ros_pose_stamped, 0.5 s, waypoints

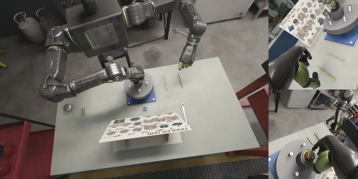R 327 119 1045, 1 2 -100, -25 97 1, 24, tips 15 20 124, 16 74 126, 7 43 74, -10 40 66, -21 39 60. L 321 407 1015, 0 1 -100, -76 65 0, 27, tips 16 -18 107, 16 -76 108, 7 -43 74, -10 -40 66, -21 -39 60. Base. Camera 714 66 1761, -41 2 -91, 29 95 -11
right_pose: {position: {x: 0.3272, y: 0.1189, z: 1.0448}, orientation: {x: -0.128, y: 0.992, z: 0.007, w: 0.005}}
right_gripper: {position: 0.0243}
right_thumb: {thumb_x: 0.0153, thumb_y: 0.0195, thumb_z: 0.1243}
right_index: {index_x: 0.0157, index_y: 0.0745, index_z: 0.1256}
right_middle: {middle_x: 0.0066, middle_y: 0.0433, middle_z: 0.0738}
right_ring: {ring_x: -0.0103, ring_y: 0.0396, ring_z: 0.0662}
right_little: {little_x: -0.0213, little_y: 0.0392, little_z: 0.0597}
left_pose: {position: {x: 0.3208, y: 0.4067, z: 1.0154}, orientation: {x: -0.421, y: 0.907, z: 0.002, w: 0.002}}
left_gripper: {position: 0.0272}
left_thumb: {thumb_x: 0.0157, thumb_y: -0.0177, thumb_z: 0.1068}
left_index: {index_x: 0.0162, index_y: -0.0763, index_z: 0.1076}
left_middle: {middle_x: 0.0065, middle_y: -0.0434, middle_z: 0.0738}
left_ring: {ring_x: -0.0098, ring_y: -0.0403, ring_z: 0.0656}
left_little: {little_x: -0.0214, little_y: -0.0393, little_z: 0.0600}
base: {forward: 0.0000, left: 0.0000, turn_left: 0.000}

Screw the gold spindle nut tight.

right_pose: {position: {x: 0.3262, y: 0.1189, z: 1.0427}, orientation: {x: -0.372, y: 0.928, z: 0.009, w: 0.005}}
right_gripper: {position: 0.0170}
right_thumb: {thumb_x: 0.0153, thumb_y: 0.0245, thumb_z: 0.1243}
right_index: {index_x: 0.0147, index_y: 0.0684, index_z: 0.1257}
right_middle: {middle_x: 0.0066, middle_y: 0.0433, middle_z: 0.0739}
right_ring: {ring_x: -0.0104, ring_y: 0.0397, ring_z: 0.0664}
right_little: {little_x: -0.0209, little_y: 0.0391, little_z: 0.0595}
left_pose: {position: {x: 0.3207, y: 0.4073, z: 1.0147}, orientation: {x: -0.421, y: 0.907, z: 0.002, w: 0.002}}
left_gripper: {position: 0.0278}
left_thumb: {thumb_x: 0.0156, thumb_y: -0.0173, thumb_z: 0.1071}
left_index: {index_x: 0.0164, index_y: -0.0768, index_z: 0.1076}
left_middle: {middle_x: 0.0065, middle_y: -0.0435, middle_z: 0.0731}
left_ring: {ring_x: -0.0098, ring_y: -0.0403, ring_z: 0.0658}
left_little: {little_x: -0.0212, little_y: -0.0395, little_z: 0.0596}
base: {forward: 0.0000, left: -0.0001, turn_left: 0.000}
